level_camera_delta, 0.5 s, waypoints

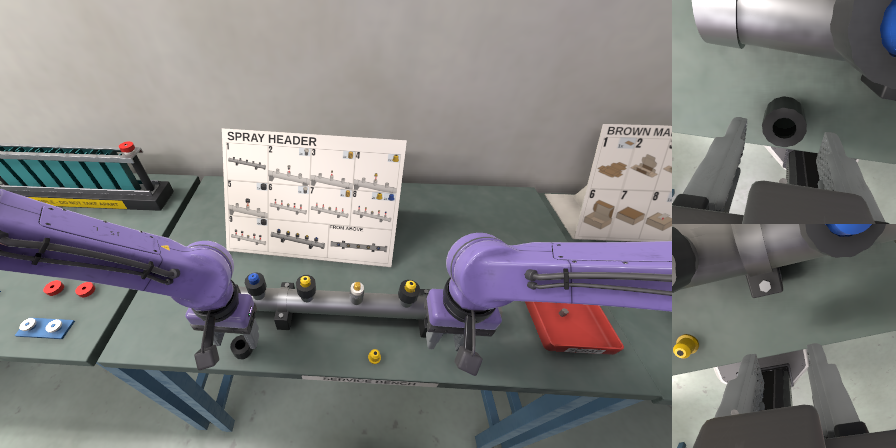R 190 523 225, 2 100 0, 100 -2 -8, 36. L -187 564 247, 0 100 0, 100 0 -8, 57. Base. Head 5 46. Camera 621, 0 72 69, 100 0 0

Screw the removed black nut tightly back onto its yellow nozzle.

R396511505500499502504 L501500500500500500500 B500500500
